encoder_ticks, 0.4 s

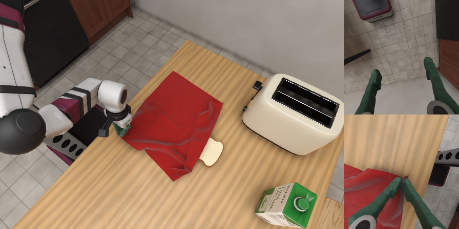R joints -57 62 131 47 -71 22, 62 -439 51, -20 1 -98, 4 100 0, 2. L joints 54 7 64 12 -115 14, 562 212 176, 0 0 -100, 0 100 0, 100. Torso joints 769. Camera -46 -757 730, 36 27 -89, 58 -82 -1
1403,2753,3535,2582,1244,2299,2,2657,2126,2779,2186,737,2203,100,769

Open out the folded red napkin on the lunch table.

1410,2656,3463,2514,1296,2194,5,2657,2126,2778,2185,738,2202,100,769
